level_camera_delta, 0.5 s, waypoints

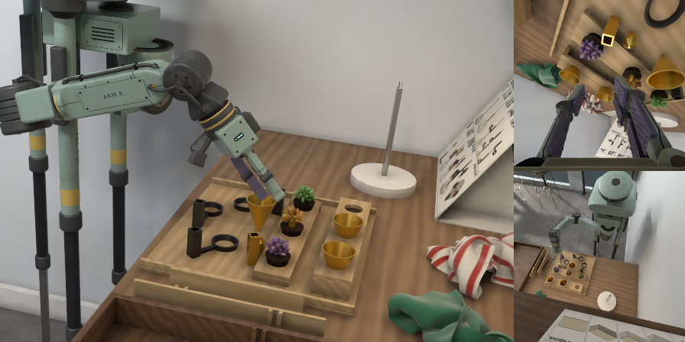R 65 467 1035, 63 78 0, -32 26 91, 43. Base. Camera 619, 3 39 92, 100 -9 0

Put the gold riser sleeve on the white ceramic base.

R450524479528505513498 B500500500
